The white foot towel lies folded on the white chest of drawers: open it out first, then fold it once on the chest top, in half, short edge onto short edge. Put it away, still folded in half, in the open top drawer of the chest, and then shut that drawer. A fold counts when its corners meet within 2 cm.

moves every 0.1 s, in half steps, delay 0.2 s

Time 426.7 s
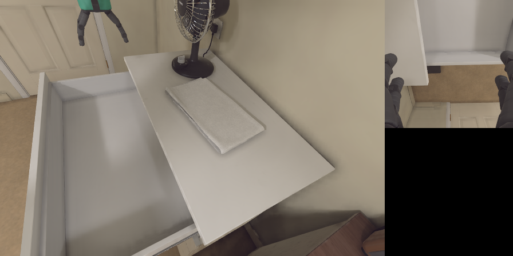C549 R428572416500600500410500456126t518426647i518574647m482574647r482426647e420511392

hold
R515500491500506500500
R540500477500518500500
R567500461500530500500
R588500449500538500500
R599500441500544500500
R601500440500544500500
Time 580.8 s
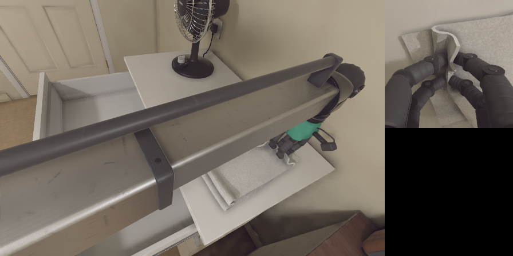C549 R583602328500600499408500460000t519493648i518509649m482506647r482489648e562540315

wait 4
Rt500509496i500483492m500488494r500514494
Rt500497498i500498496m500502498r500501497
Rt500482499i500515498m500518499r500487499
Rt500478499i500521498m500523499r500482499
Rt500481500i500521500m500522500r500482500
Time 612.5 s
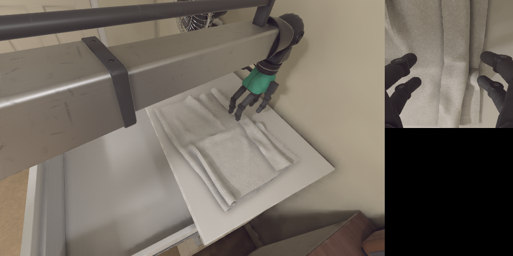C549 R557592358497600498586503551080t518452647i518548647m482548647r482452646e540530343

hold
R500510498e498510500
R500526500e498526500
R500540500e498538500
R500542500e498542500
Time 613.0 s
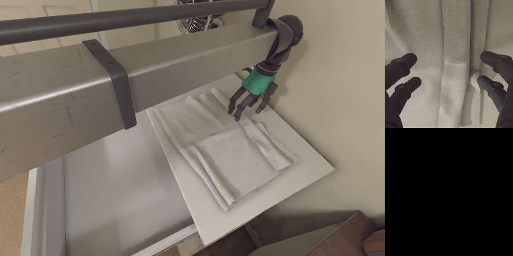C549 R557594358497600499586503551080t518452647i518548647m482548647r482452646e539533343

R500532500e498532500
hold
hold
hold
hold
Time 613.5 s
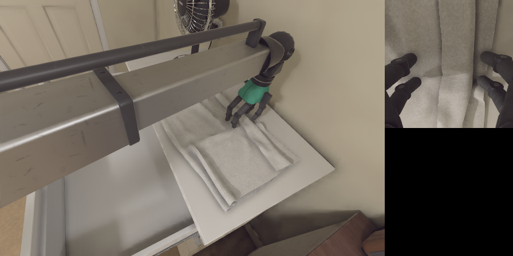C549 R557601358497600499586503551080t518452647i518548647m482548647r482452646e540540343

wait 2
R500502500
R500504500
R500506500
R500506500
R500508500
R500508500
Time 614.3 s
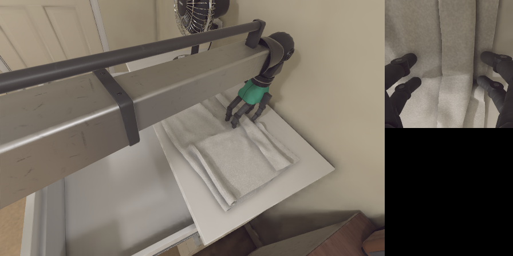C549 R557602358497600499586503551080t518452647i518548647m482548647r482452646e540541343

R500508500
R500508500
R500510500
R500510500
R500508500
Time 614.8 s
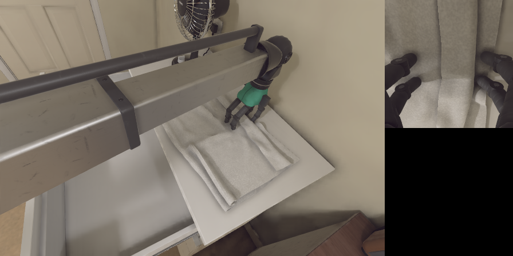C549 R557604358497600499586503551080t518452647i518548647m482548647r482452646e540543343

R502500500e500496500
hold
hold
hold
hold
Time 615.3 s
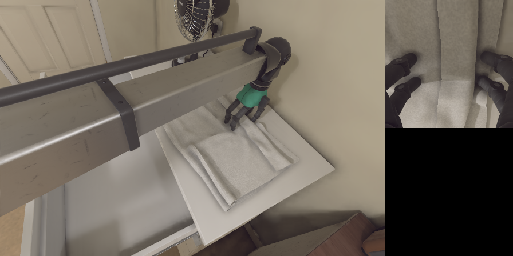C549 R557604358497600499586503551080t518452647i518548646m482548647r482452646e539543343

R494502498t500492499i500508500m500508500r500492500
R487502493t501482499i500519500m500519500r500481500
R483500491t501477498i500524499m500524498r500475499
R487502491t500480497i500522497m500523497r500477497
R492502495498500502500t500488498i500515497m500517497r500485497
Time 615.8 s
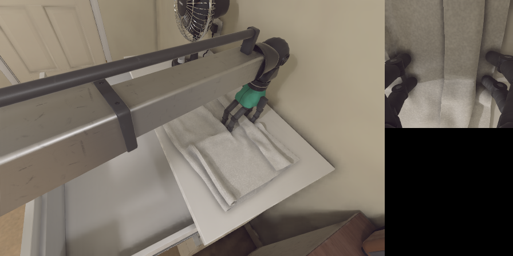C549 R554604357497600499586503551111t519436646i518563647m482562647r482437647e537543342

Rt500497500
Ri500503499m500504499r500497499
Rt500506502i500499500m500499500r500501500
Rt500511503i500494503m500494503r500506503
Rt500514503i500486505m500486505r500514505
